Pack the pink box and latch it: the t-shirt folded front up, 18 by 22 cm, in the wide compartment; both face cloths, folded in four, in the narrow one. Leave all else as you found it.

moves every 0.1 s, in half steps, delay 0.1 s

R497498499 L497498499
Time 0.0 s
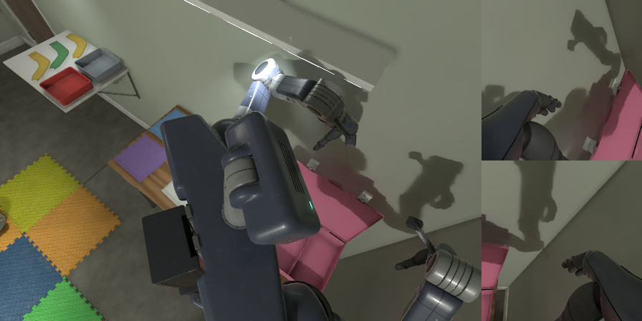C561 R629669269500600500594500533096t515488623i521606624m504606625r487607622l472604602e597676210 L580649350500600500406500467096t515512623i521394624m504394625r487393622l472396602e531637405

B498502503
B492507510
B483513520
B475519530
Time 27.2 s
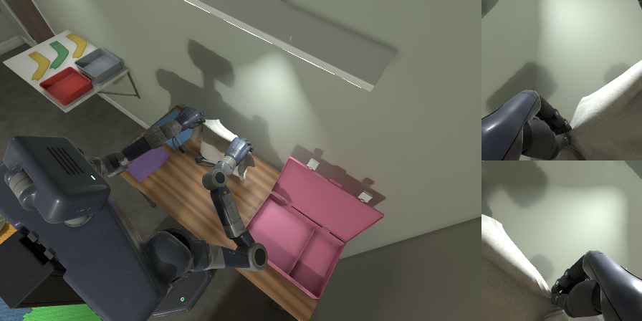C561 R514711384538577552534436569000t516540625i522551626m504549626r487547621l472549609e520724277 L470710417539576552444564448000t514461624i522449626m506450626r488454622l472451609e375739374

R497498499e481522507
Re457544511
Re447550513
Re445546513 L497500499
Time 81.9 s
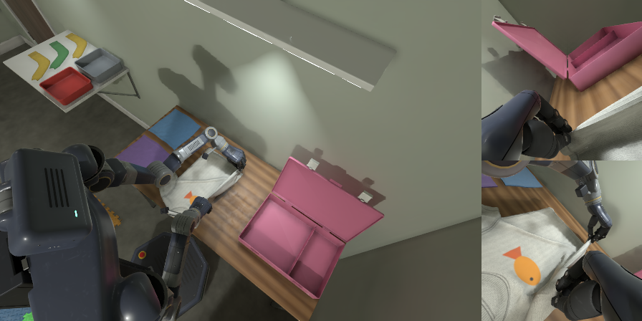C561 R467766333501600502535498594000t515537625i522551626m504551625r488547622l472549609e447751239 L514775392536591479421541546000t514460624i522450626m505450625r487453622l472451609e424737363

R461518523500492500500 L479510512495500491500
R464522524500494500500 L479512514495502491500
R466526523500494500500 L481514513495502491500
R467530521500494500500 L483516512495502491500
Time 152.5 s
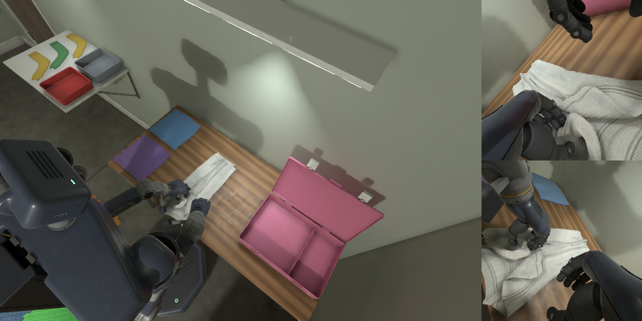C561 R467764329502600503503497600040t515519624i521575625m504574625r487575622l472577609e431742241 L443786356503600501412503452024t515473624i521434626m504433625r487433622l472430609e354743301

Lt500496500i500506500m500505500r500506500l500505500
Lt500496500i500506500m500505500r500506500l500505500
Lt500496500i500506500m500505500r500506500l500505500
Lt500495500i500507500m500505500r500506500l500505500
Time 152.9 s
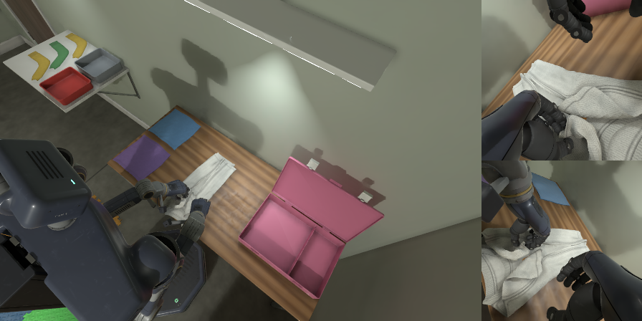C561 R467764329502600503503497600040t515519624i521575625m504574625r487575622l472577609e431742241 L443786356503600501412503452013t515468624i521441626m504439625r487440622l472437609e354743301

Lt500495500i500507500m500505500r500506500l501506500
Lt500495500i500507499m500505500r500506500l501506500
Lt500495500i500507498m500505500r500506500l500506500
Lt500494500m500506500r500506500l500505500
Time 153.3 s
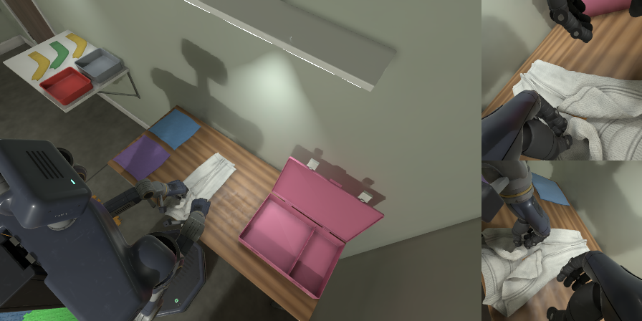C561 R467764329502600503503497600040t515519624i521575625m504574625r487575622l472577609e431742241 L443786356503600501412503452002t515463625i521448626m504445626r487447622l473444609e354743301

Lt500493500m500506500r500505500l500505500
Lt500491499m500506500l500505500
Lt501492498m500501499
Lt501487496i499508498m500503498
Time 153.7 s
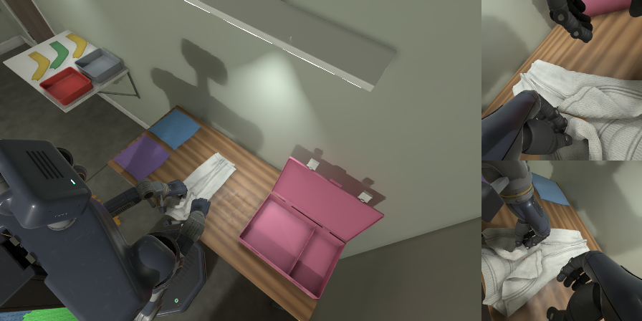C561 R467764329502600503503497600040t515519624i521575625m504574625r487575622l472577609e431742241 L443786356503600501412503452000t515462626i522448626m504450627r487453622l472450610e354743301

Lt501484494i499510496m501504497
hold
hold
Li498508497
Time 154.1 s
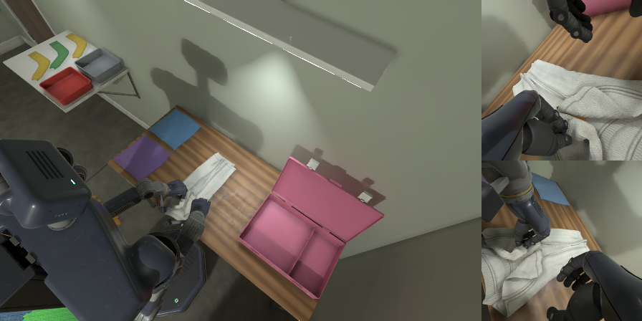C561 R467764329502600503503497600040t515519624i521575625m504574625r487575622l472577609e431742241 L443786356503600501412503452000t515462626i522450625m504450626r487453622l472451609e354743301

Lt502480494i498509497m500504498
L497494499t503470487i497515493m500507496
L498488501t505460480i497521490m500510494
L496478501
L493468505
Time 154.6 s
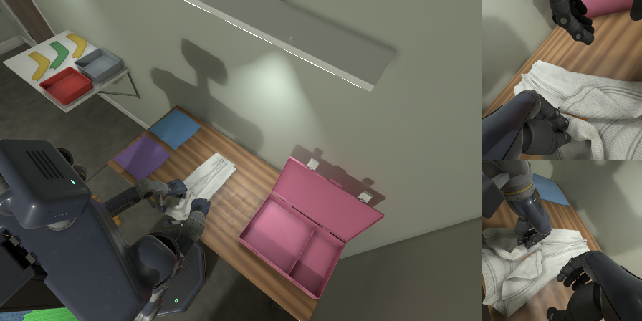C561 R467764329502600503503497600040t515519624i521575625m504574625r487575622l472577609e431742241 L443785356503600501412503452000t514457625i523448626m502451625r487453622l472451609e353743301

L484460510500498500500t506464481i496523489
L478456515500494500500
L471460519500492500500
L466464523500492500500
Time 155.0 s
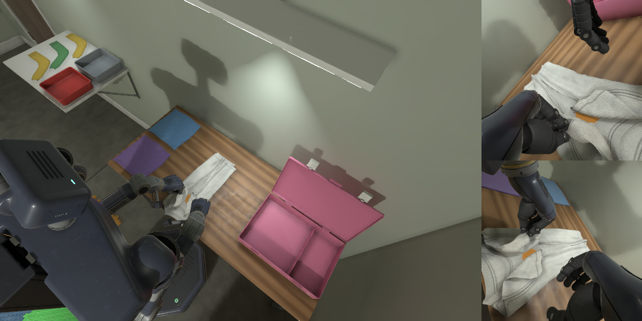C561 R467764329502600503503497600040t515519624i521575625m504574625r487575622l472577609e431742241 L439776359503600502414503450000t513456624i522448626m502451625r487453622l472451609e354743301

L468474522500492500500
L473482518500494500500
L481490513
L490494508500498500500
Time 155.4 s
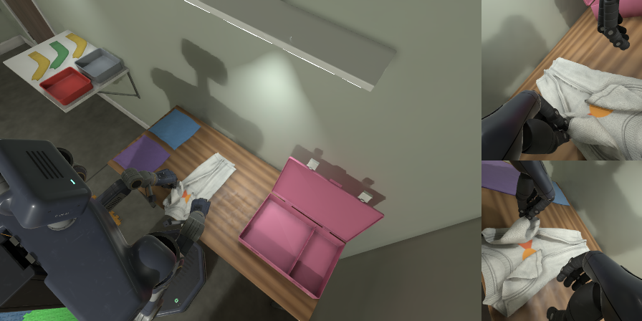C561 R467764329502600503503497600040t515519624i521575625m504574625r487575622l472577609e431743241 L432771364503600502416504446000t513456624i522448626m502451625r487453622l472451609e354743299

L495496504
hold
hold
hold
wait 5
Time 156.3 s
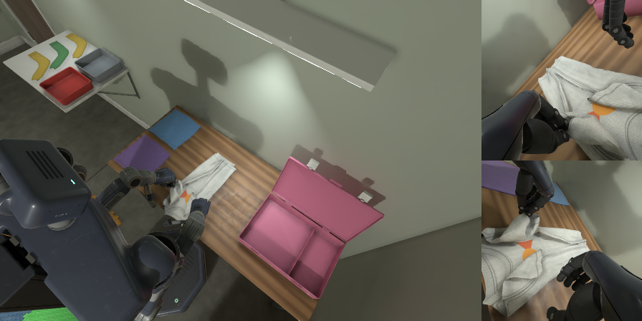C561 R467764329502600503503497600040t515519624i521575625m504574625r487575622l472577609e431742241 L432770364503600502416503445000t513456624i522448626m502451625r487453622l472451609e354743299

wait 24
R497502503500502500500t500504500i500496500m500496500r500495499l500495500 L498500501
R492502507t500505500m500495500 L496500501
R487506516500504500500i500495500m500496500r500496500 L491500505500498500500
R481510524500506500500t500507499 L488500509500496500500
R477516532500508500500t500501500 L483502511500496500500
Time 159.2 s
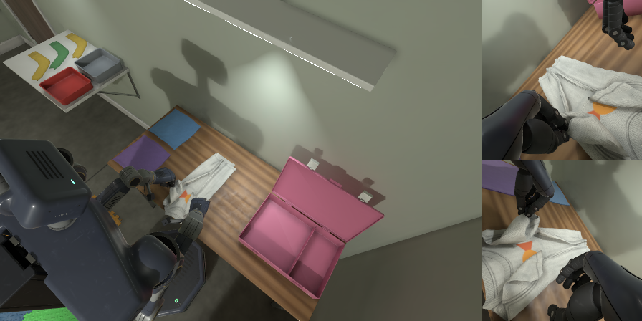C561 R465765331502600503505497600032t515523624i521571625m504570625r488570621l472572609e432743241 L431770365503600502417503445000t513456624i522448626m502451625r487453622l472451609e354742299

R474520539502510499500t500506499i500497499m500498499 L479504514500496500500
R472526540501510502500t500498501i500500501m500500501 L475506518500494500500
R475532537501512502500i500501500m500500501 L471506521500492500500
R480538533501514502500m500501501 L468508524500492500500
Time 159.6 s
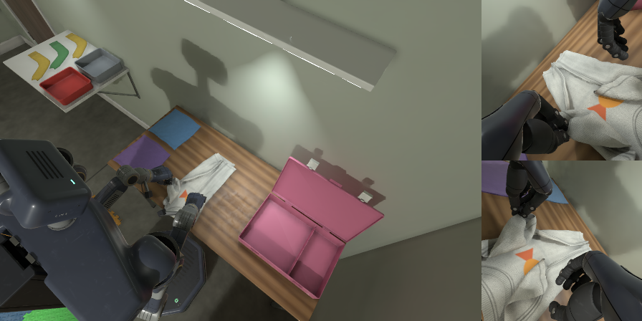C561 R460770339501600502511498599025t515528624i521568625m504568625r488570622l472572609e436745243 L426771368503600502419503442000t513456624i522448626m502451625r487453622l472451609e354742297

R482544528501512502500 L465512526500492500500
R490546519500508500500 L462522524500492500500
R493546511 L464528524501494502500e510494486
R496538508 L471528521501494502500
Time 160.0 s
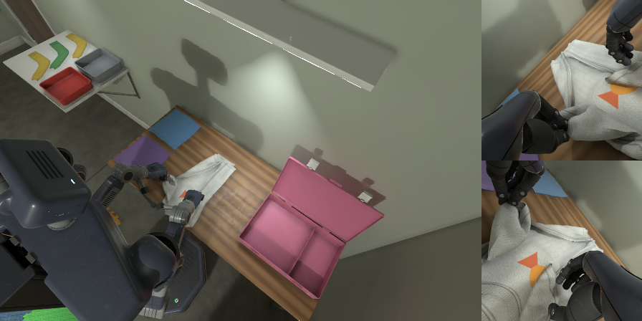C561 R457779345501600502520498598030t515525625i521570625m504569626r488570622l472572609e438746245 L419775374503600502423503437000t512456624i522448626m502451625r487453622l472451609e355740295

R499530503 L480524516
R500518500 L486516509502498499500
R499512498 L491510505502498499500
L496504501
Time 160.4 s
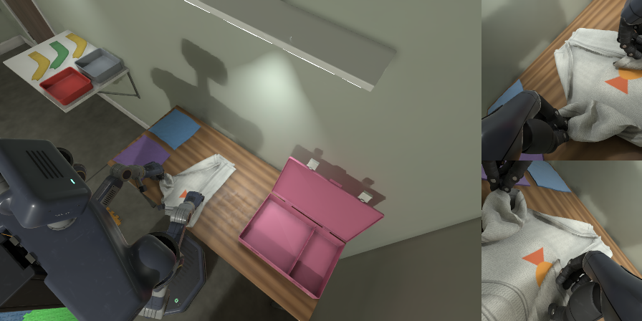C561 R456786347501600502520498598030t515525625i521570625m504569626r488570622l472572609e437745244 L414780378502600502424503435000t512456624i522448626m502451625r487453622l472451609e357740293

hold
L499500498
hold
hold
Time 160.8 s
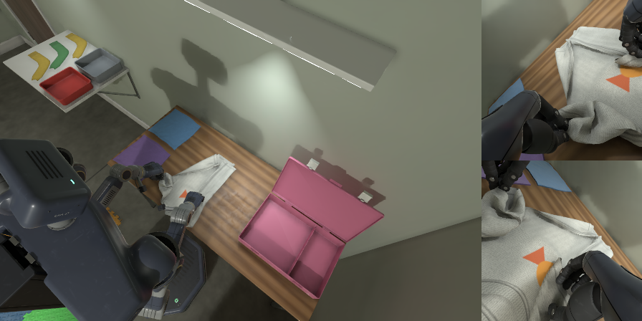C561 R456787347501600502520498598030t515525625i521570625m504569626r488570622l472572609e437745244 L414780378502600502425503434000t512456624i522448626m502451625r487453622l472451609e357740293

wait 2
R500500500t500506500i500496501m500494500r500494500l500495500
hold
Rt500506500i500495500m500494500r500494500l500495500
Rt500505499i500493499m500494499r500494500l500495500
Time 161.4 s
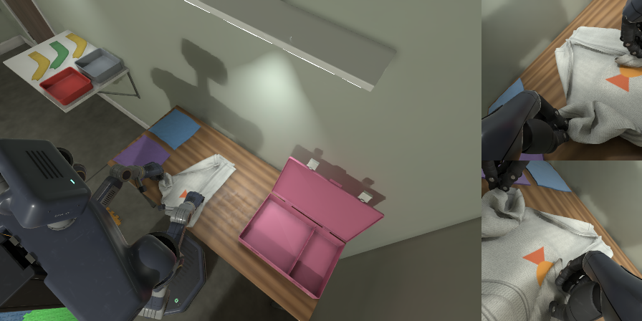C561 R456787347501600502520498598023t515528625i521567626m504565626r487566622l472568609e437745244 L414780378502600502425503434000t512456624i522448626m502451625r487453622l472451609e357740293

Rt500505499i500493499m500494499r500494500l500495500
Rt500505500m500494500r500494500l501495500
Ri500496500m500495500r500494500l501495500
Rt500503500i500496500m500495500r500494500l500495500
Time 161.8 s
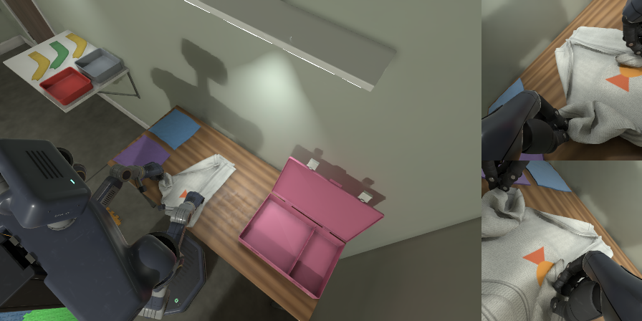C561 R456787347501600502520498598010t515534624i521559625m504558625r487558622l472562609e437745244 L414780378502600502425503434000t512456624i522448626m502451625r487453622l472451609e357740293

Rt500505500i500496500m500494500r500494500l500495500
Rt500505500i500495500m500495500r500494499l500495500
Rt500505500i500496500m500495500r500494499l500495500
Rt500506499i500495500m500494499r500495500l500495500
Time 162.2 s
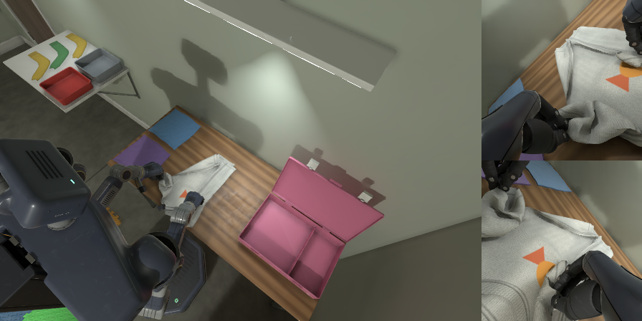C561 R456787347501600502520498598001t515538625i521555626m504552626r487551622l472555609e437745244 L414780378502600502425503434000t512456624i522448626m502451625r487453622l472451609e357740293

Rt500508499i500494499r500497500l500495500
Rt500507499i500493499l500496500
Rt500504499i500493498m500496499
Rt500509497i499495498m500496498
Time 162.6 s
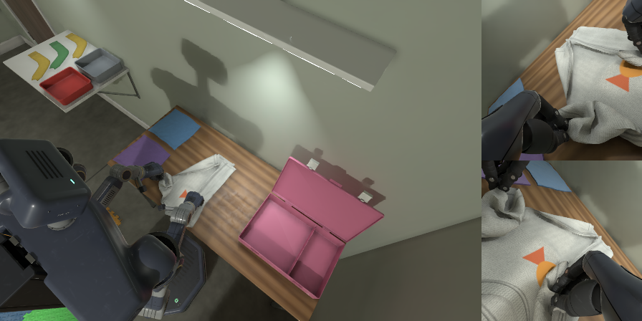C561 R456787347501600502520498598000t515537626i522553626m504550627r487547622l472550609e437745244 L414780378502600502425503434000t512456624i522448626m502451625r487453622l472451609e357740293

Rt501515495i499493497m501494497
Rt501517494i498493497
hold
Rt501516495i499492497
hold
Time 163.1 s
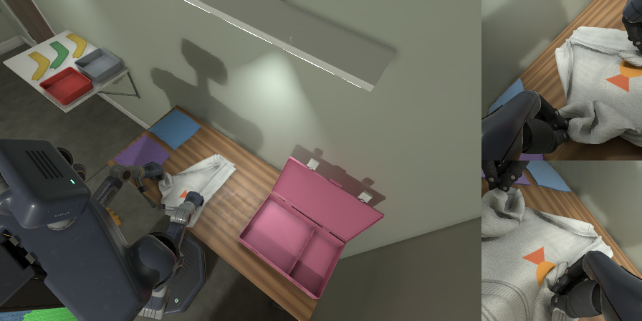C561 R456787347501600502520498598000t515538626i522553626m504550627r487547622l472549609e437745244 L414780378502600502425503434000t512456624i522448626m502451625r487453622l472451609e357740293

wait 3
R499494498t502524491i498487495m500492496
R499488498t504535484i498481492m501489494
R501478497t504539480i498478490m501487493
R507468495
R513460489500502500500t504538480
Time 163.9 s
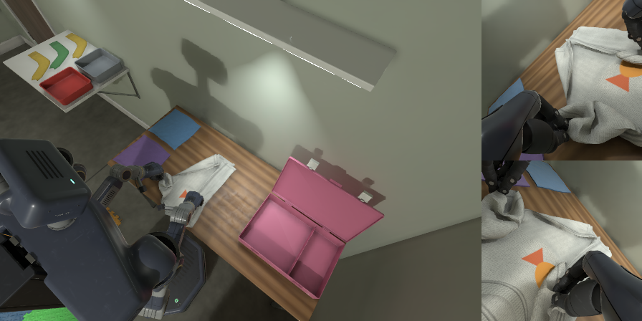C561 R456784346501600502520498598000t516540625i519554626m506550627r487547622l472549609e437745244 L414780378502600502425503434000t512456624i522448626m502451625r487453622l472451609e357740293

R522454484500506500500
R530458476500508500500
R536464470500508500500
R541472466500508500500e475492494
